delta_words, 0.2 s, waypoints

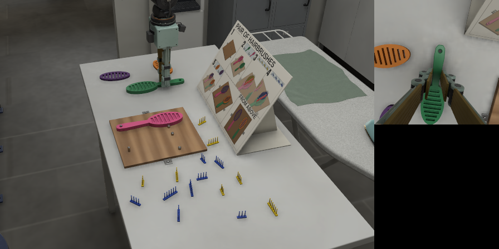R -79 870 1451, 0 100 0, 32 0 -95, 23. Base. Camera 1779, 1 60 80, 100 -1 0

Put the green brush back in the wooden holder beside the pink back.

R up 4 close 23
